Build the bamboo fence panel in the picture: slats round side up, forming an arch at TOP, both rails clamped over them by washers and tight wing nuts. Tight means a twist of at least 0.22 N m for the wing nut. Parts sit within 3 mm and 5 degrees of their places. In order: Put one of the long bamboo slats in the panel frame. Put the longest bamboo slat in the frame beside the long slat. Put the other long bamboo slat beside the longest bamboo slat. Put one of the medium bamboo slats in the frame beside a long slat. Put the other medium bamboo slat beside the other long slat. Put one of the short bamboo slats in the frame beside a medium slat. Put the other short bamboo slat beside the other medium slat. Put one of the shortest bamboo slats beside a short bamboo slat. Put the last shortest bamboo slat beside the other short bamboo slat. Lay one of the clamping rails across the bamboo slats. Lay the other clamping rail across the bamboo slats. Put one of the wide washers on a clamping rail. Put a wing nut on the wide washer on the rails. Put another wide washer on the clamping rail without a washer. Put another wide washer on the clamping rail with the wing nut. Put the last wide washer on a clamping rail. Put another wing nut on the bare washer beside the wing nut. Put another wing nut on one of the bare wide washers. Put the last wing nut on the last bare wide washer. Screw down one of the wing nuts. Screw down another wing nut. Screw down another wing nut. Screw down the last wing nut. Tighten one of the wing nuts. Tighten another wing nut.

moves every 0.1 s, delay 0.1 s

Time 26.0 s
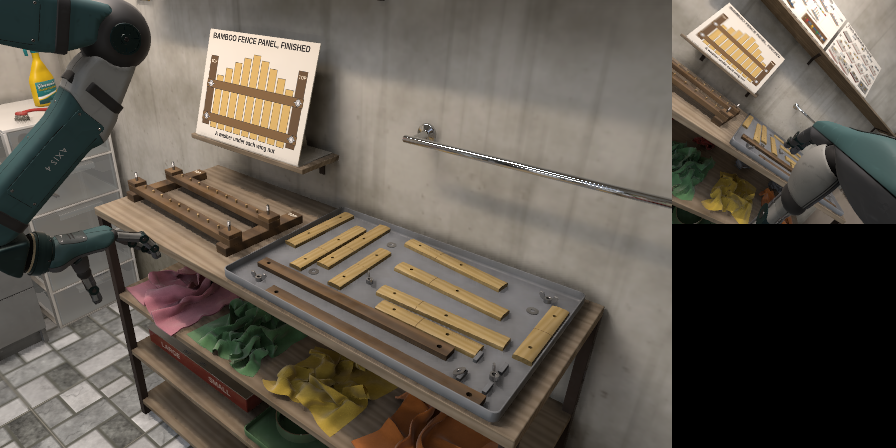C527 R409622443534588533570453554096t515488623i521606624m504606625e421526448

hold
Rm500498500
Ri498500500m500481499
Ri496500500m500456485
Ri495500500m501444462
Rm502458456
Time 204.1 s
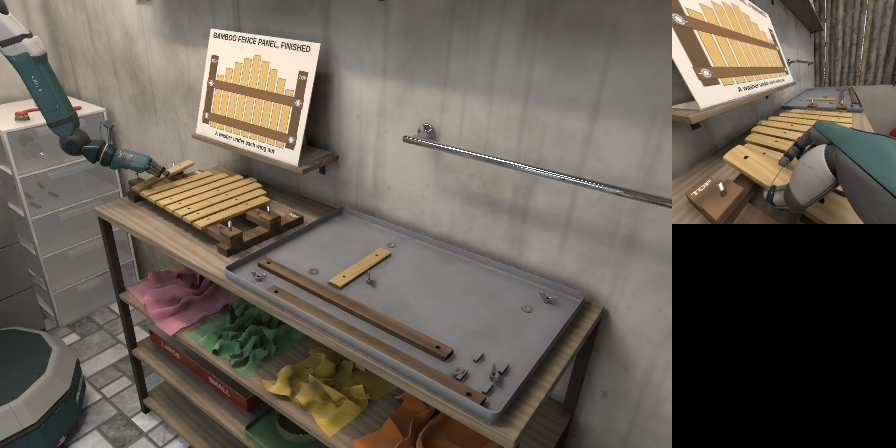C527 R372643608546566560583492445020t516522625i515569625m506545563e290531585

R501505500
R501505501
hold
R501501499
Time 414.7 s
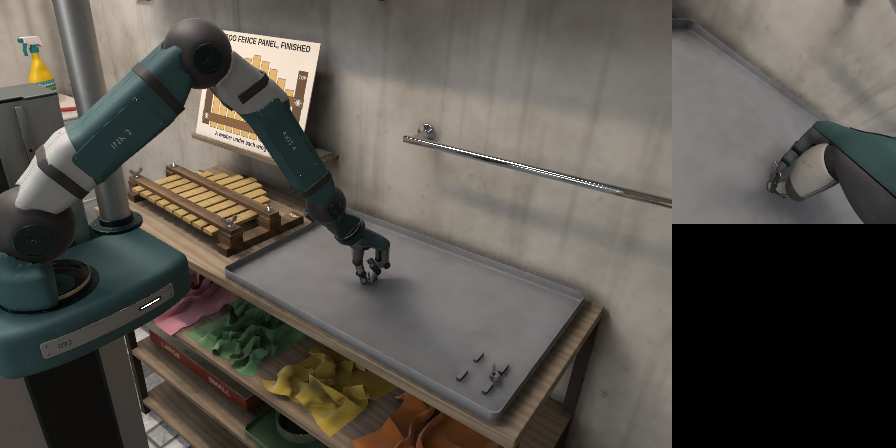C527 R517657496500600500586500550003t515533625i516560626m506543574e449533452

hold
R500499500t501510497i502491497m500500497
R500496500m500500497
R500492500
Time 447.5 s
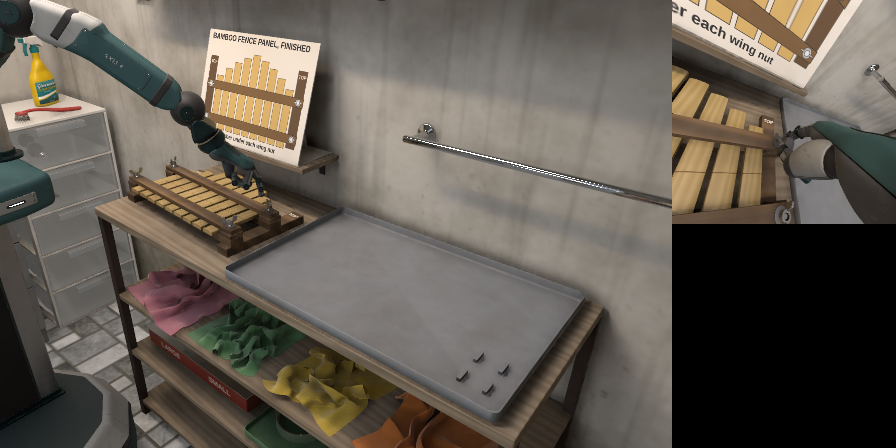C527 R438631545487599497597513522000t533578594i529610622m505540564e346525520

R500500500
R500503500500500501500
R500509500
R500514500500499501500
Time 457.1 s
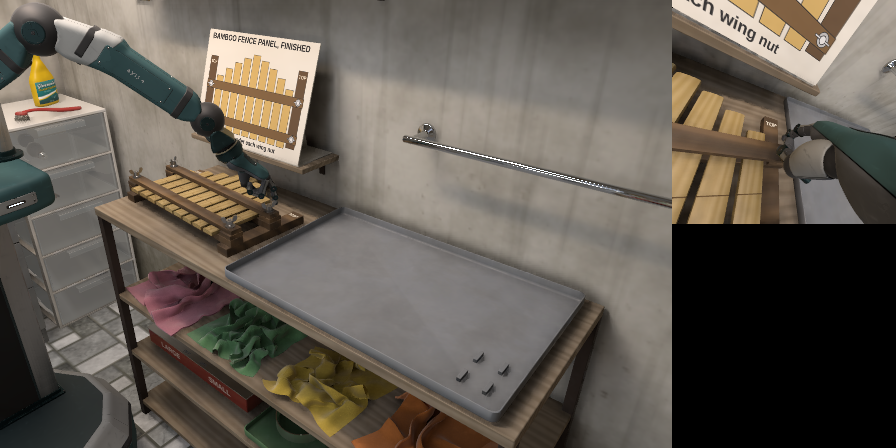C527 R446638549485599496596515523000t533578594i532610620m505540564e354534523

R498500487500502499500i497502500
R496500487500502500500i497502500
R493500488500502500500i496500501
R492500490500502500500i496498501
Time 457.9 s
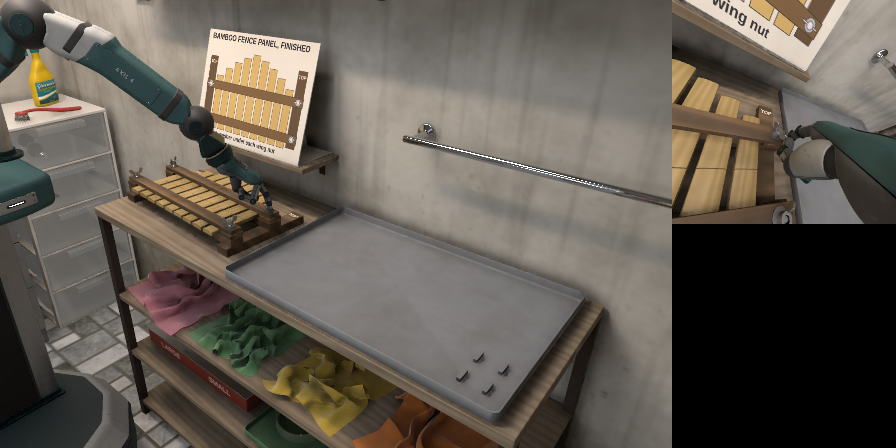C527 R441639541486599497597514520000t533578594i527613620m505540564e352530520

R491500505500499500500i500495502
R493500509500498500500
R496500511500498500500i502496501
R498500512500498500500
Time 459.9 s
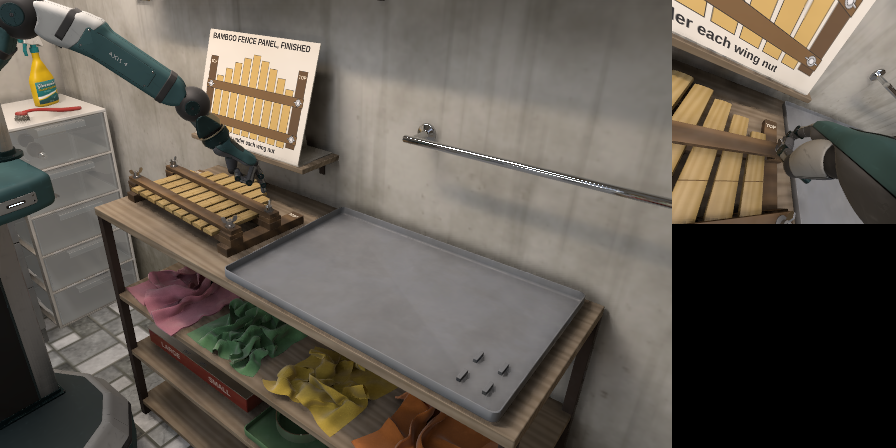C527 R439630549486599496596515524000t533578594i529610622m505540564e347526522

hold
R492500488500502500500
R484501475500504500500
R475500462500506500500
R471500455500507500500
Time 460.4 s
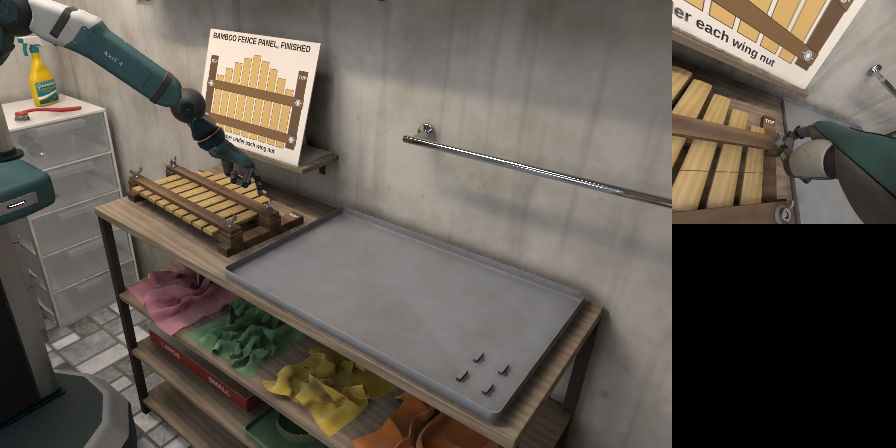C527 R437630546486599497596515522000t533578594i529610622m505540564e345523520

R472501456500507500500
R475502462500507500500
R481503471500505500500
R487503479500504500500
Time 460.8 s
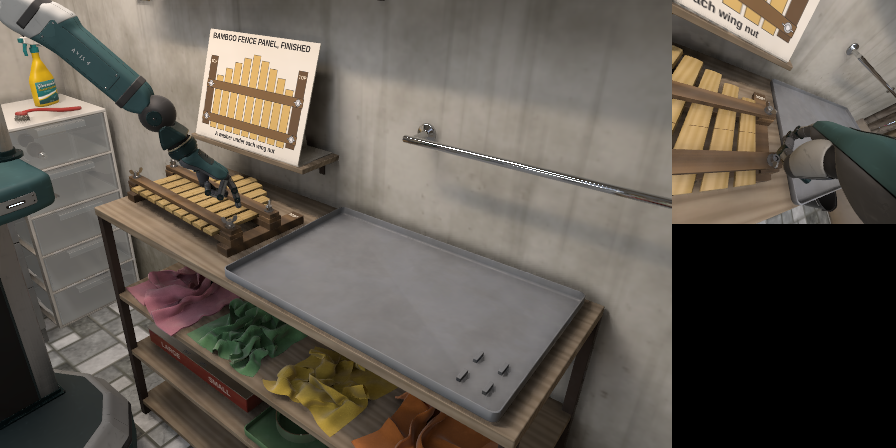C527 R426630529486599498598514513000t533578594i529610622m505540564e338517513

R494502487
hold
hold
hold
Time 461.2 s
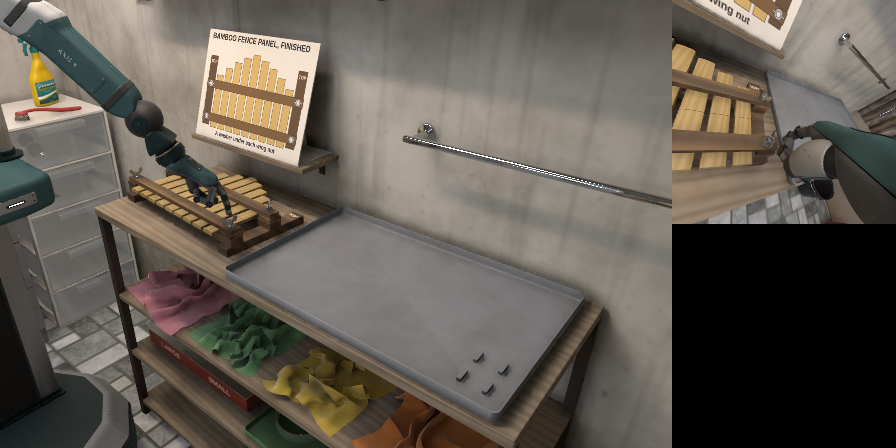C527 R421631522487599499599514508000t533578594i529610622m505540564e336515511

R499506499
R499513499500500501500
R500515500
R499513500
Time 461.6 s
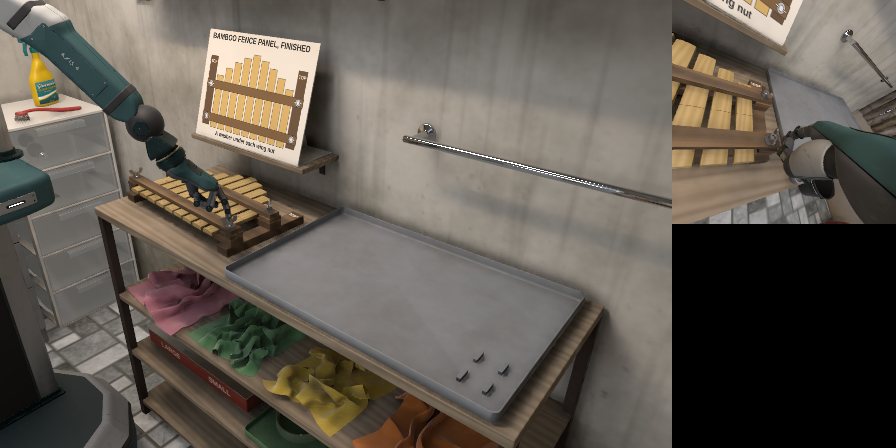C527 R421633522486599499599514508000t533578594i529610622m505540564e337516511

R494508499
R490504498
R489501501
R490501504500499500500
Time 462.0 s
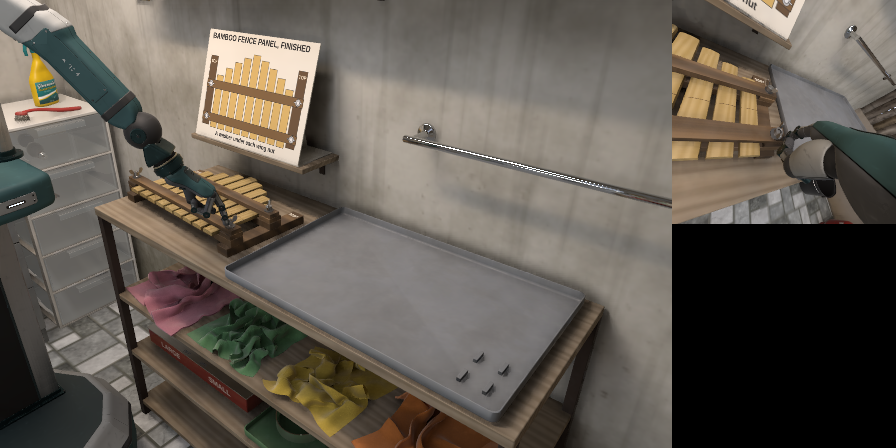C527 R419637521486599499599514508000t533578594i529610622m505540564e338517511

R493500507500498500500
R495500509500498500500
R498500511500497500500i501500500
R501500513500497500500
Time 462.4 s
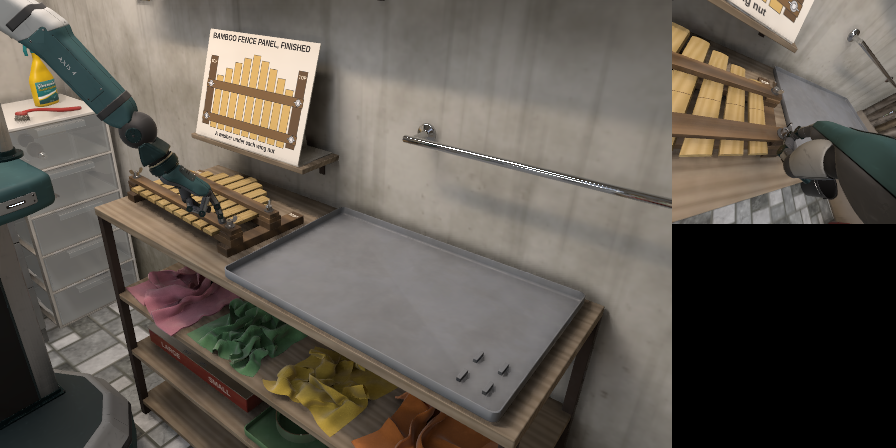C527 R416638524486599499598514510000t533578594i528611621m505540564e337516512

R505500513500497500500
R508500512i503500499
R510500511500498500500
R511500509
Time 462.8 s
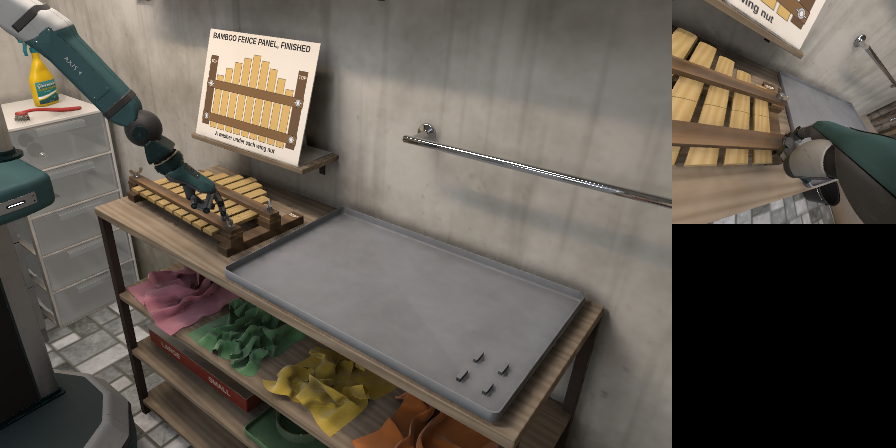C527 R417638527486599498598514513000t533578594i527608622m505540564e338517513

R511500505
R512500501i502505498
R511499498i502506498
R509499495500501500500i501505498
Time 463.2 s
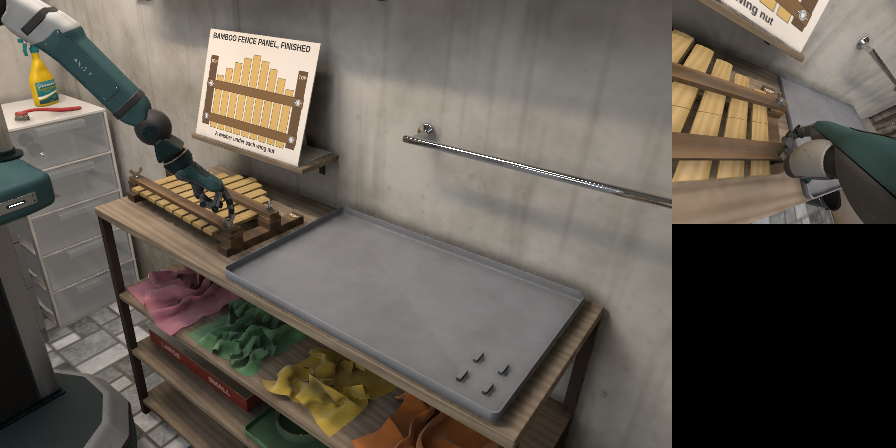C527 R422638530486599498598515514000t533578594i530607622m505540564e340519514

R506500492500502500500i500505499
R504500490500503500500i499503499
R502500489i498503499
R499500488500503500500i497501500
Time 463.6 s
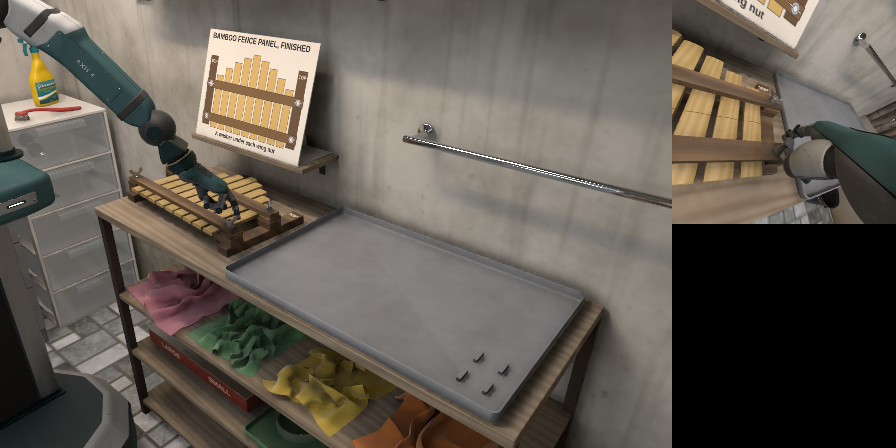C527 R425638527485599498598515512000t533578594i532611621m505540564e342520514

R495500487
R493500488500503499500i496499500
R491500490i496499500
R489500492i496498501
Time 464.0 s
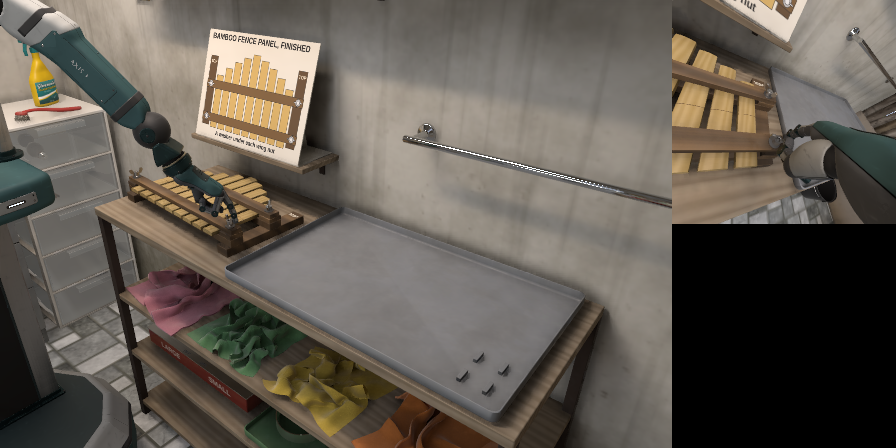C527 R423638523486599499599514509000t533578594i530614620m505540564e341519512

R488500494
R488500497i499496502
R489500501i500494502
R491500505500499501500i500494502
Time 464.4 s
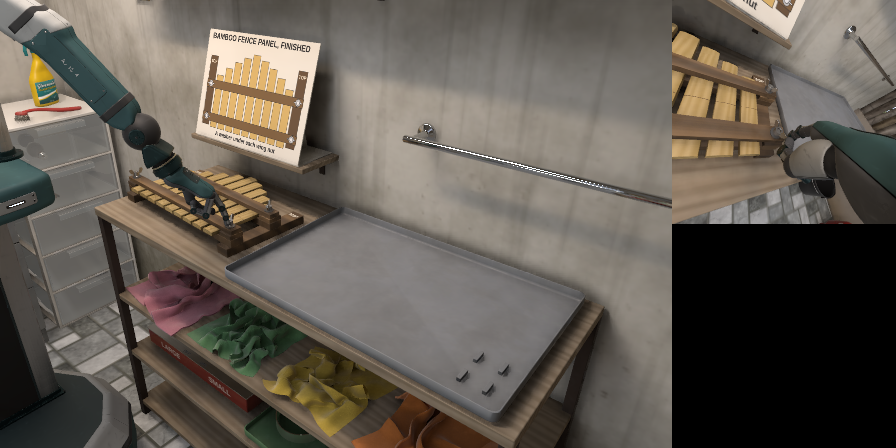C527 R418638521486599499599514508000t533578594i527614620m505540564e338517511

R493500508500498501500i501493502
R495501510500498500500i501495502
R499501512500497500500i502496502
R502500513i503497501
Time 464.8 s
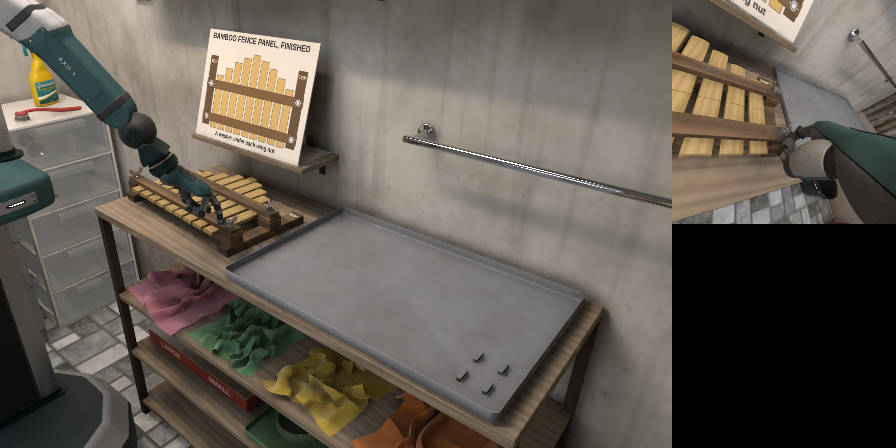C527 R416638524486599499599514510000t533578594i526608622m505540564e337516512

R505500513500497500500i503499500
R506500511i504501500
R508500510500498500500
R510500509
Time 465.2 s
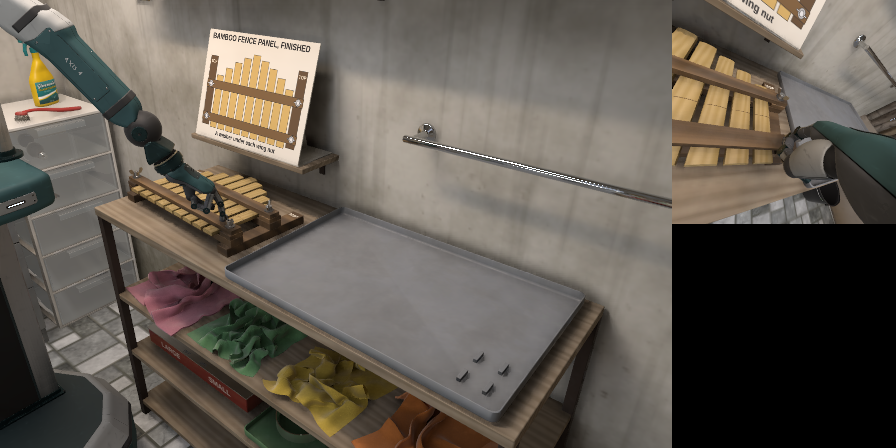C527 R418638528486599498598514513000t533578594i528605623m505540564e338517514

R512500505
R512500502i502506498
R511500498i502508497
R509500496500501500500
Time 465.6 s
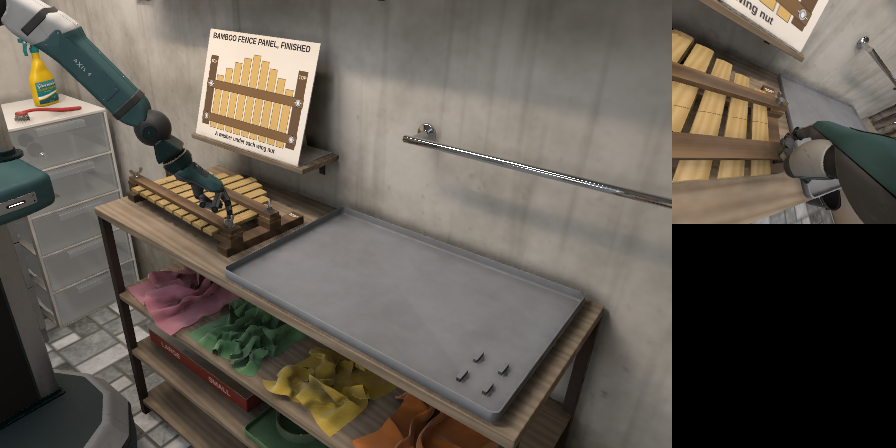C527 R422638530486599498598514514000t533578594i530605623m505540564e340519514

R507500493500502500500i500506497
R505499491500502500500i499504498
R502500489500502500500i498504498
R499500487500503500500
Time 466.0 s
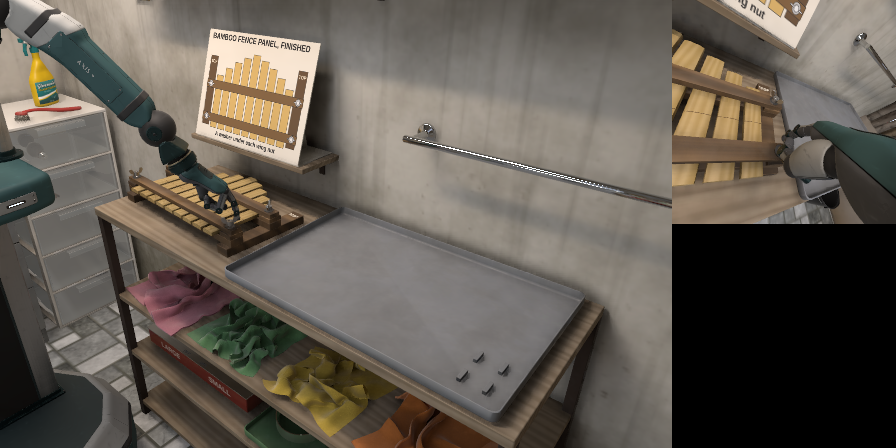C527 R425638527485599498598515512000t533578594i532610621m505540564e342520514

R496500487i497502499
R493500488500502500500i496501500
R491500490500502500500
R490500491
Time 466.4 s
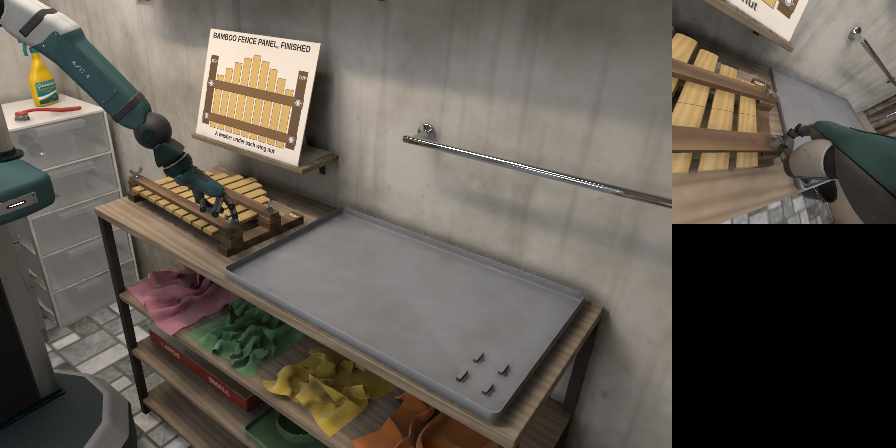C527 R423638523485599498598515509000t533578594i530615619m505540564e341519512

R489500494i497498501
R488500497500501500500i498496502
R490500501500500500500
R492500504500499500500i500494502
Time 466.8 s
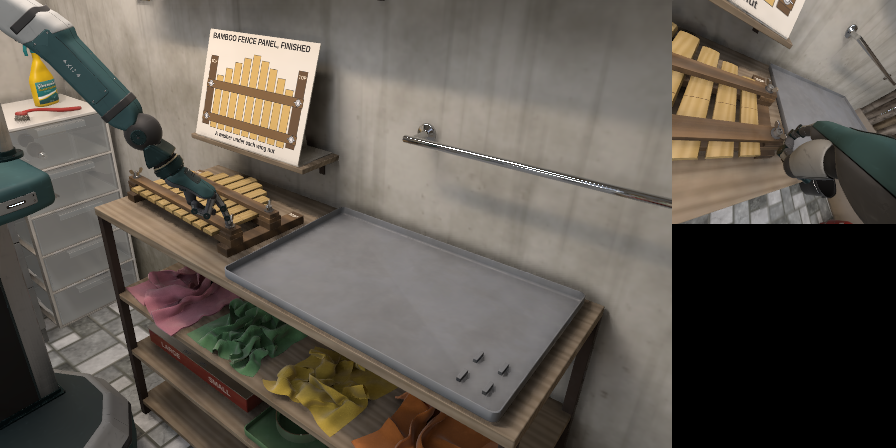C527 R419638521486599499599514508000t533578594i527615619m505540564e339517511

Ri500493502
R498500502i501493503
R499500501
Ri502495502
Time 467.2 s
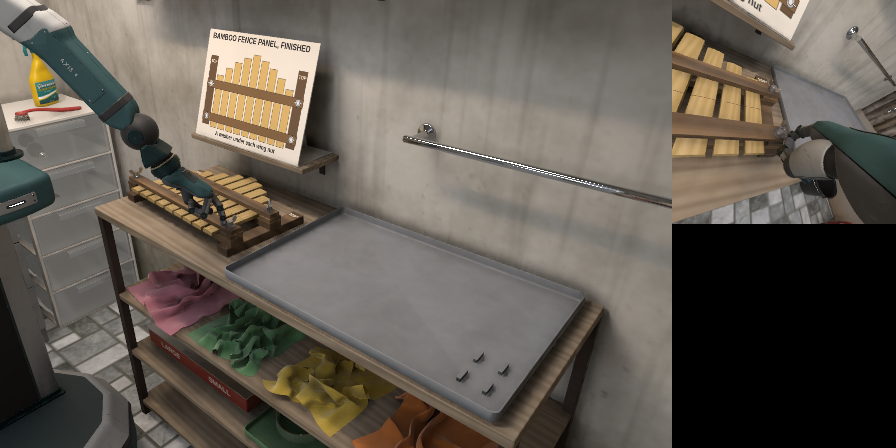C527 R417638522486599499599514509000t533578594i527611621m505540564e338517511

R499500502
Ri502497501
Ri502498501
R499500501i502499500
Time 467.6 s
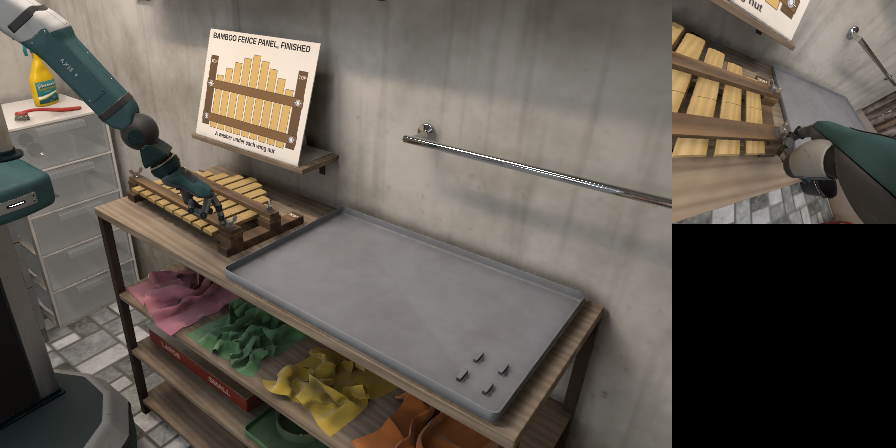C527 R417638522486599499599514509000t533578594i528608622m505540564e338517512

R497500503500499500500
R495500507500498500500i502500500
R497500510500497500500
R501500512500497500500i502501500
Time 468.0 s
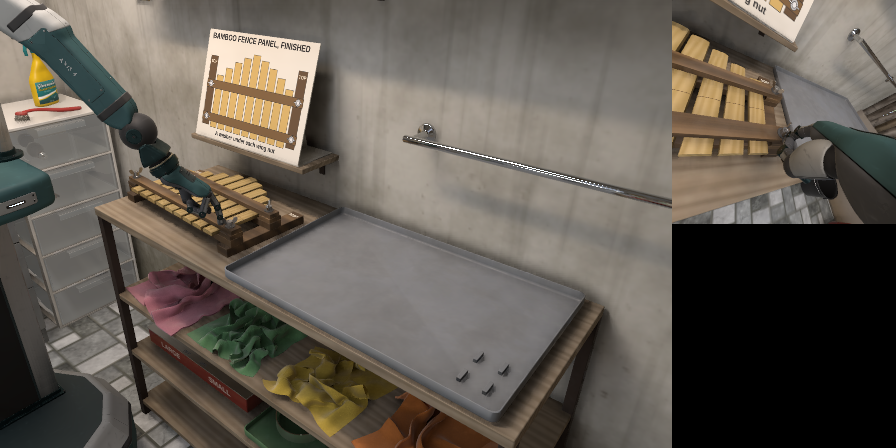C527 R416638524486599499598514510000t533578594i528608622m505540564e337516512

R505500512
R507500512500498500500
R508500511500498500500i502502499
R510500509500498500500
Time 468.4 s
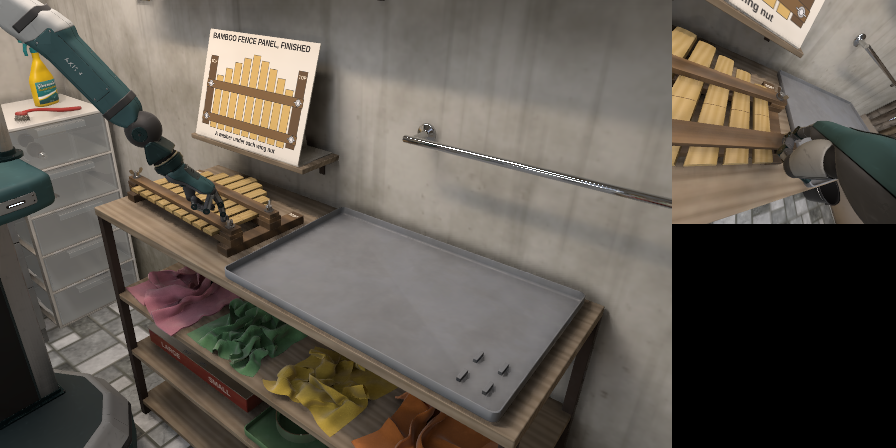C527 R418638528486599498598514513000t533578594i529607623m505540564e338517513

R511500506i502504498
R512500502
R511500499i501507498
R509500496500501500500i500506498
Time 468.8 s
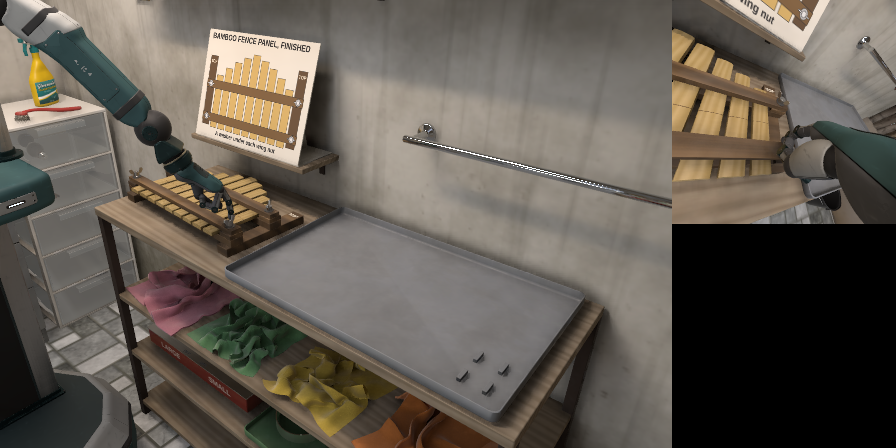C527 R422638530486599498598515514000t533578594i530607622m505540564e340519515

R507500493500502500500i500505498
R505500490500502499500i499504498
R502500489500503499500
R499500488500503500500i498502499
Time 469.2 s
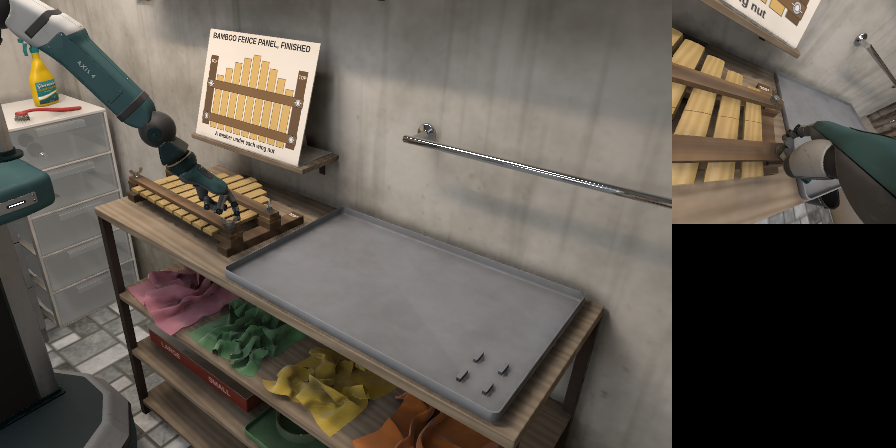C527 R425638527486599498598514512000t533578594i531612620m505540564e342520514

R496499487500503500500i497501500
R494499488i496500500
R492500490500502500500
R489501491i497498501
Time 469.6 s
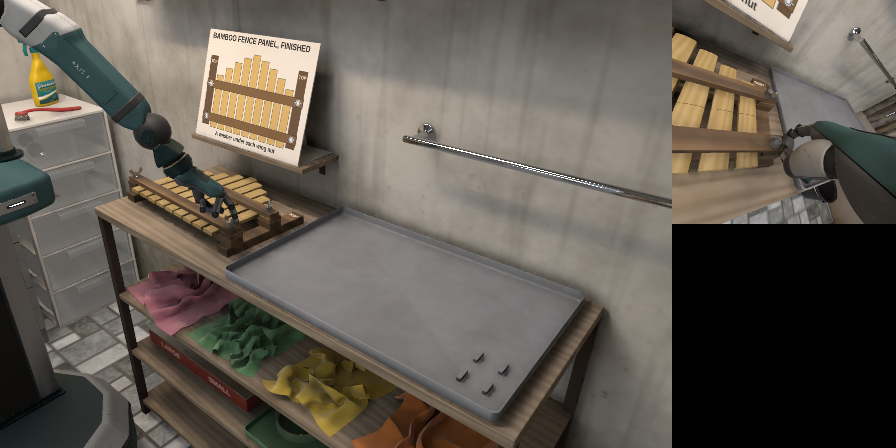C527 R423638523486599498599514509000t533578594i530615619m505540564e341519512

R488500494i497498501
R488500497i498497501
R489500500i499496502
R490500503i500495502
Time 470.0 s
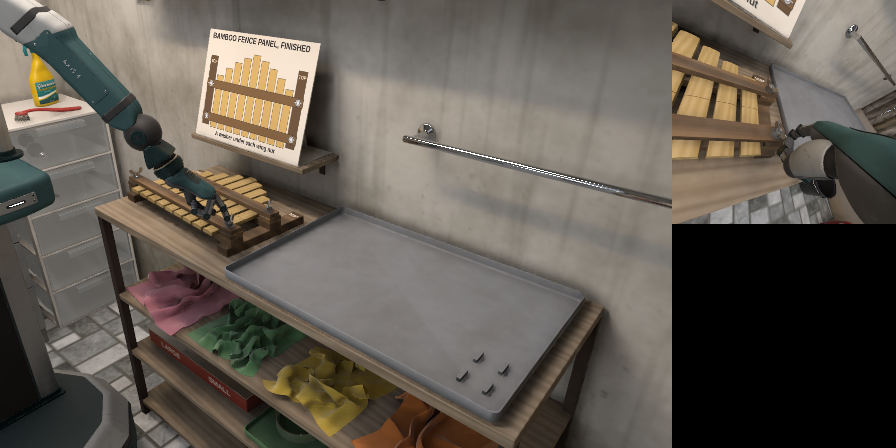C527 R419638521486599499599514508000t533578594i527615619m505540564e339517511

R493500506500499500500
R495500509500498500500i501494503
R498500511500497500500i501494503
R500500513500497500500i502493503
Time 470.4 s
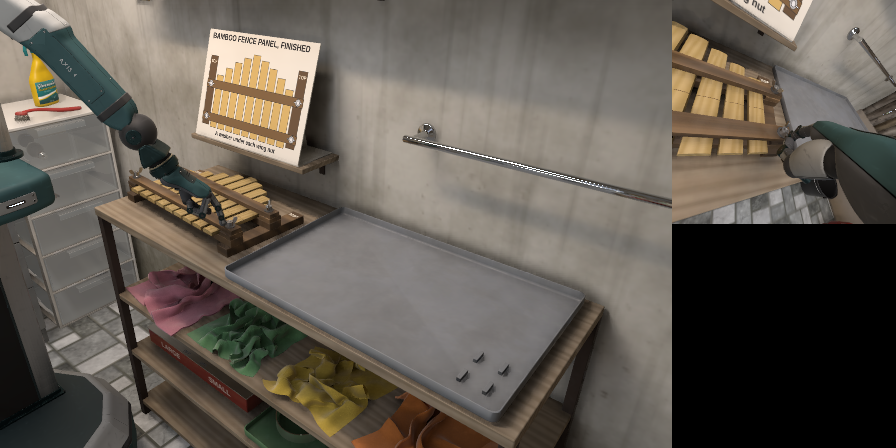C527 R416638523486599499599514509000t533578594i526612621m505540564e337516512

R503500513500497500500
R506500512500497500500i503497501
R508500511i504498500
R510500510500498500500i503499500
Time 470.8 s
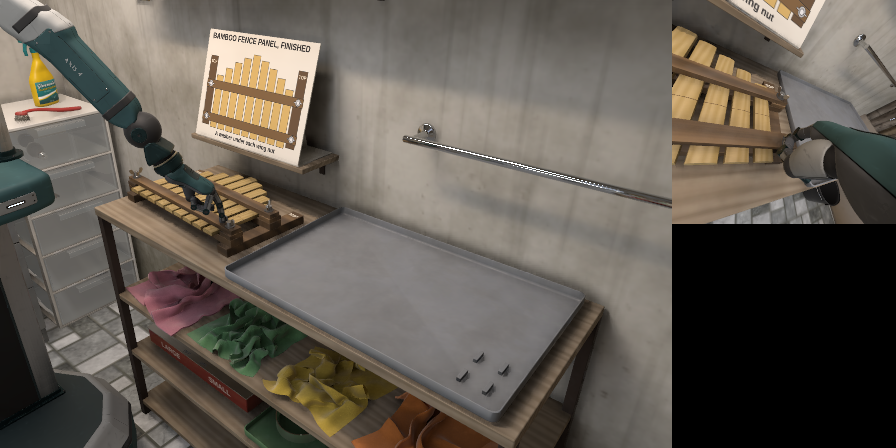C527 R417638527486599498598514512000t533578594i526605623m505540564e338517513

R511500507i503500500
R511500502i502503499
R511500499500501500500i502505498
R510500496i501507498
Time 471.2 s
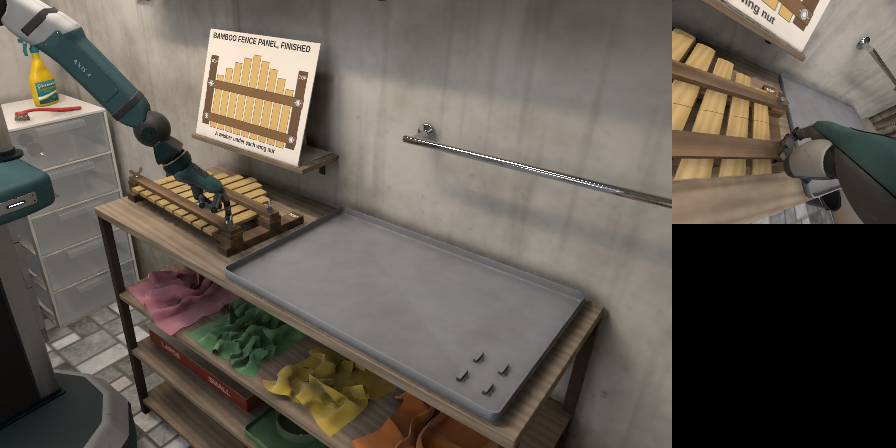C527 R422638530486599498598514514000t533578594i530601624m505540564e340519515

R508500494500502500500i500507498
R506500491i500508497
R503500489500502500500i499507497
R500500488500503500500i499508497
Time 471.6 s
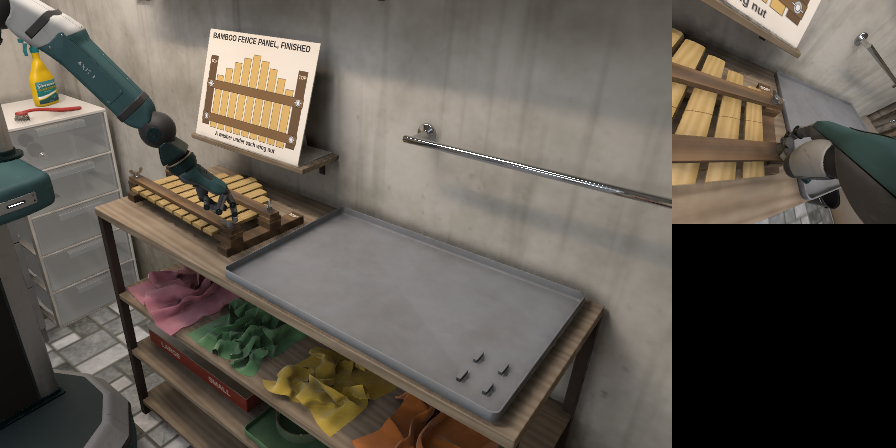C527 R424639528486599498598515512000t533578594i531605623m505540564e342520514

R497499487i498507497
R494499487500502500500i497505498
R492500488500502500500i496502499
R490500491500502500500i496499501
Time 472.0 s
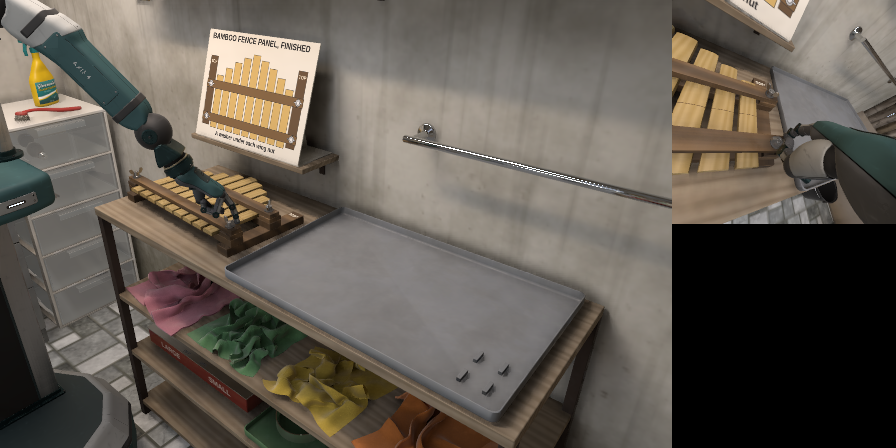C527 R424638524485599498598515510000t533578594i531615619m505540564e341519512

R488500493i496497502
R488500496500501500500i497495502
R489501499i498494503
R490501502500500500500i500496502
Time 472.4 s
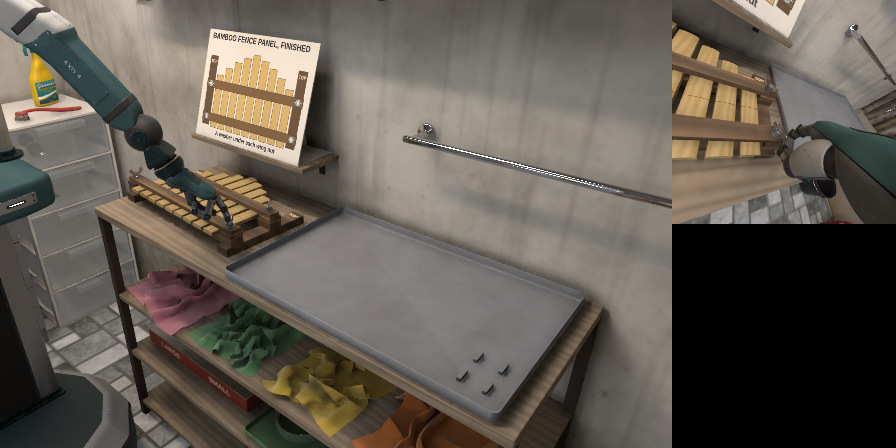C527 R419638521486599499599514508000t533578594i527615619m505540564e339518511

R493500506500498500500i501497502
R496500508i501495502
R498500507i501494502
R500499504i502495502
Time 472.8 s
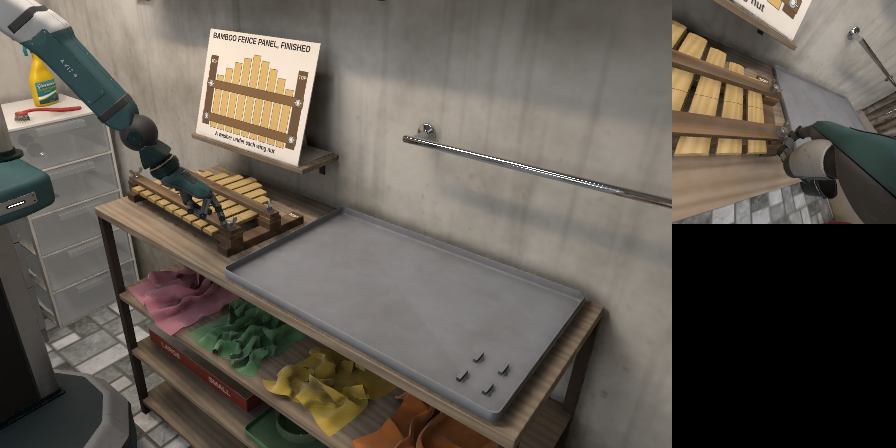C527 R417639523486599499599514509000t533578594i526612621m505540564e338517512

R500498500i502496501
R501495498i503496501
R501489499i503497501
R502484499500500500500
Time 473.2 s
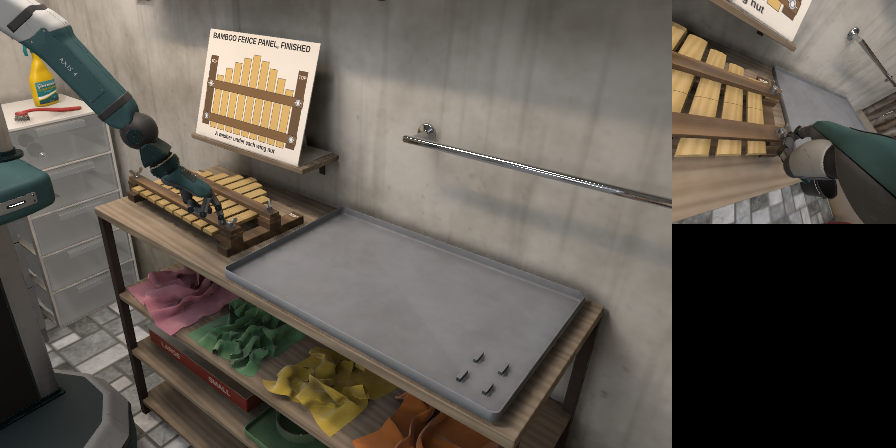C527 R417638523486599499599514509000t533578594i527608622m505540564e337516512

R501480499i502500500
R500481499i500502499
R500489500i499503499
R500496500
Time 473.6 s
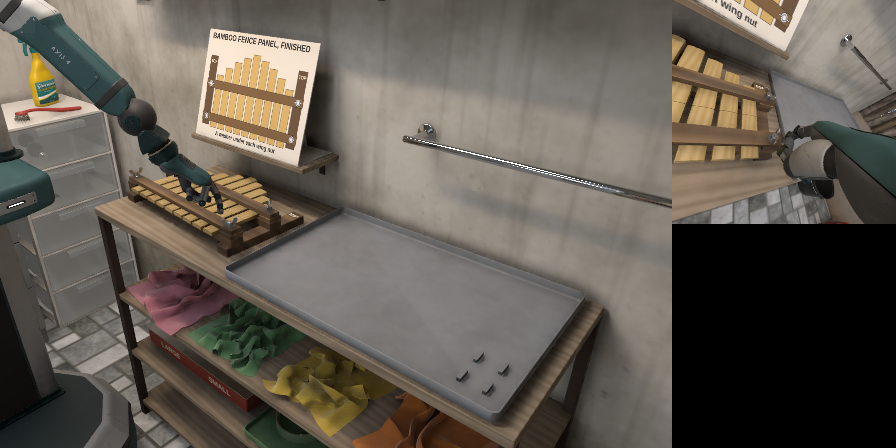C527 R417630522486599498599514509000t533578594i530608622m505540564e333514511

hold
hold
R494500513500497500500
R488500527500494500500
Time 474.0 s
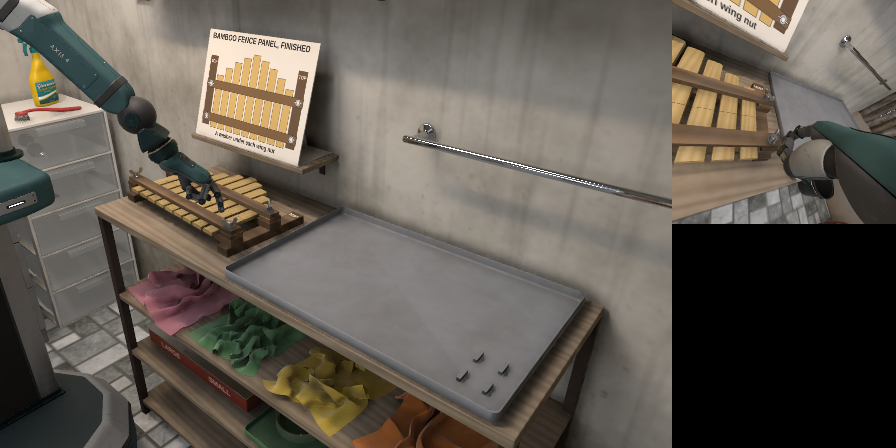C527 R417630522486599498599514509000t533578594i529610621m505540564e332513511

R476500539500491500500
R466500544500489500500
R460500546500488500500
R458500547500487500500
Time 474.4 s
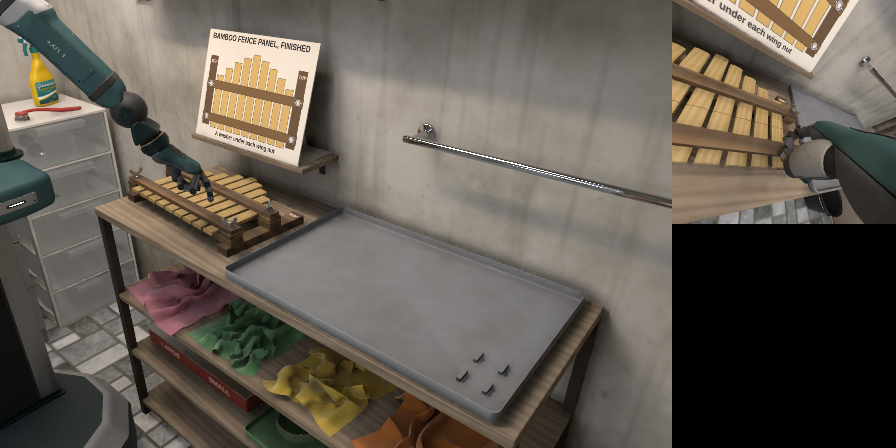C527 R406630538486599496596514523000t533578594i529610621m505540564e328511515

R457500547500487500500
R456500548501486500500
R455500547501486501500
R454501547500485501500
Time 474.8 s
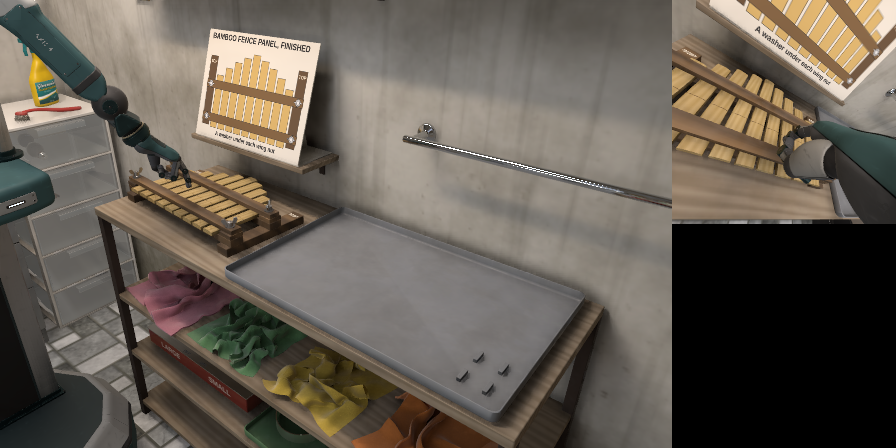C527 R389630556488599494590513541000t533578594i529610621m505540564e319508520

R453501546500484501500
R453501546501484500500
R452501545501484500500
R451501544501484501500
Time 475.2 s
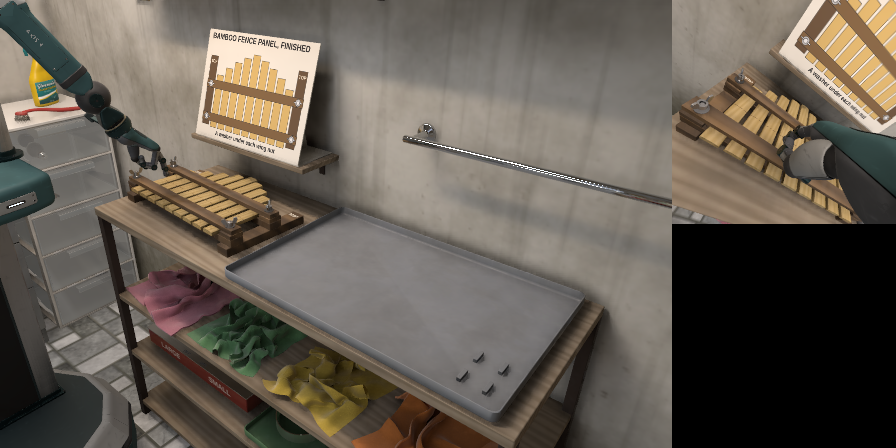C527 R373630571489599491581514558000t533578594i529610621m505540564e312506523

R455501538500485501500
R460501531500488501500
R467502522501491501500
R474502514501494500500
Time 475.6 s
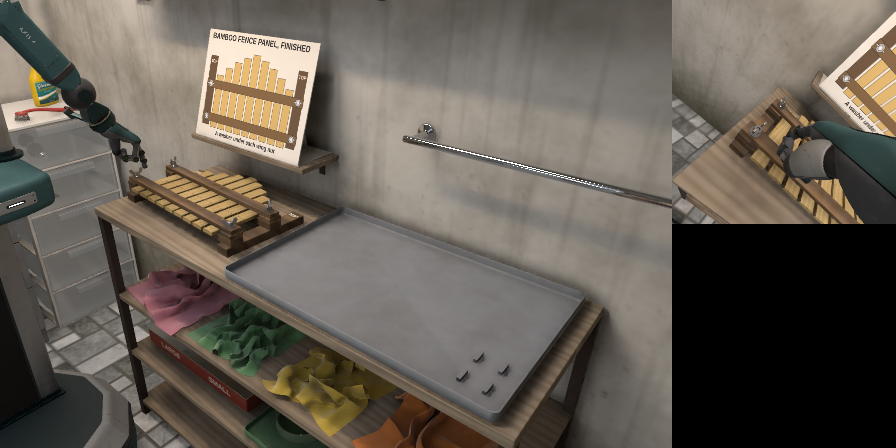C527 R356631585491599489567514573000t533578594i529610621m505540564e307505527

R484501507501496500500
hold
hold
hold
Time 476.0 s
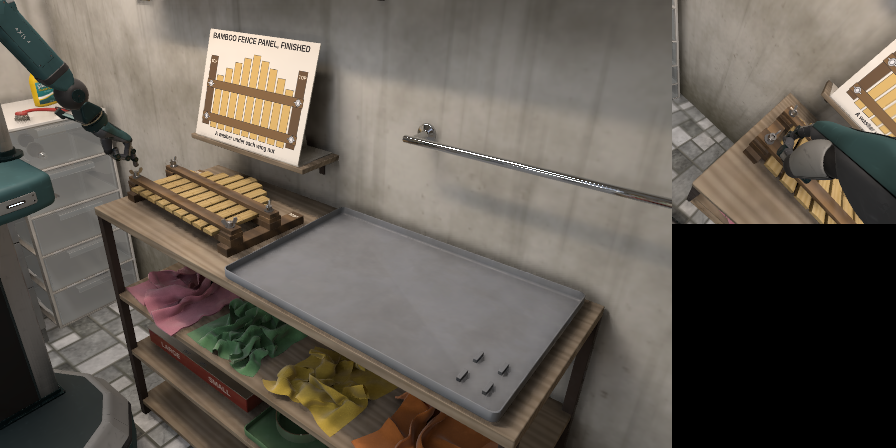C527 R350631588492599489562513577000t533578594i529610621m505540564e305505527

hold
hold
R499507501
R499513501499500501500
R499515500
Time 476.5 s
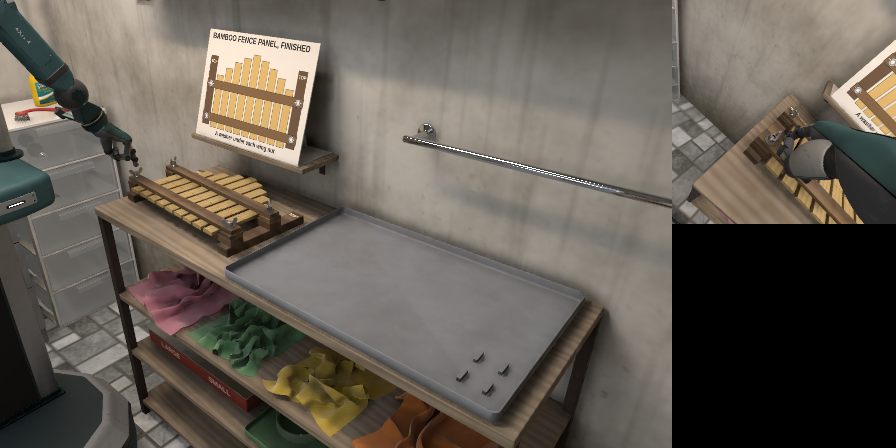C527 R349632588492599490562513577000t533578594i529610621m505540564e306505528

R500512500
R496508497
R492504495500499500500
R490501498500498500500
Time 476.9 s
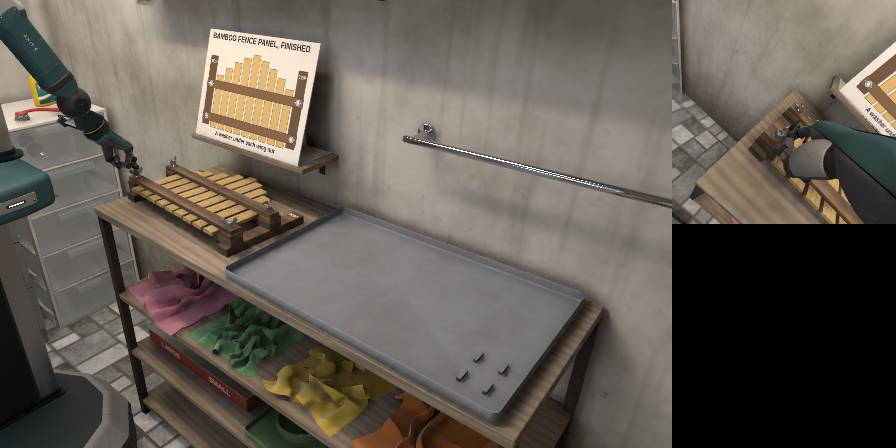C527 R349637588491599489562515577000t533578594i529610621m505540564e308507532

R490500502500498500500
R491500506500497500500
R493500509500497500500
R495500511500497500500i502500500
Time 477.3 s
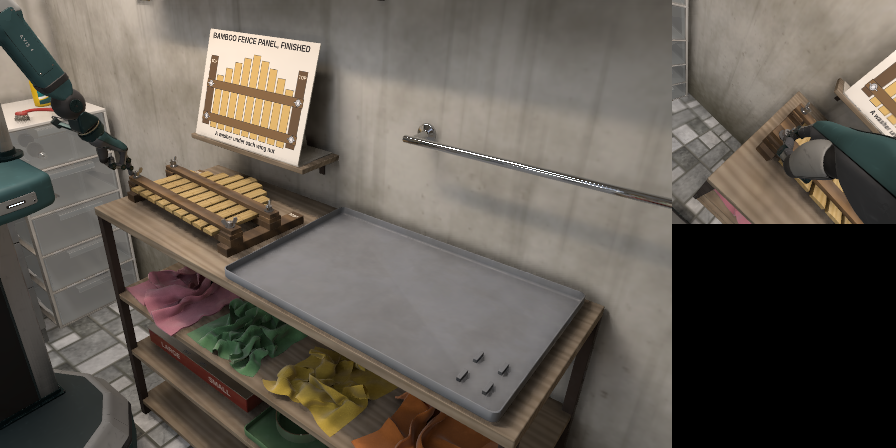C527 R345637588491599489560515579000t533578594i528610621m505540564e307507531

R497500513500497500500
R499500514i504501499
R502500514i503503499
R504500512i503504498
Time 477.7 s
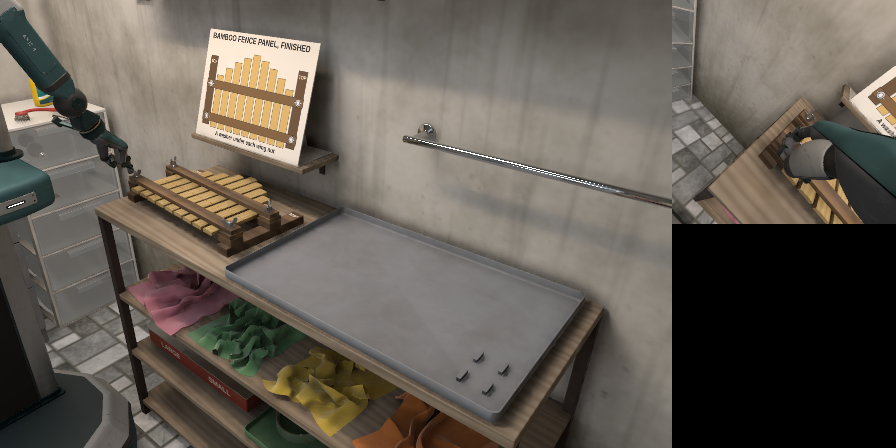C527 R344637592491599488557515581000t533578594i528607622m505540564e308508534

R507500511
R508500507i501506498
R510500503500501500500
R510500499501502500500
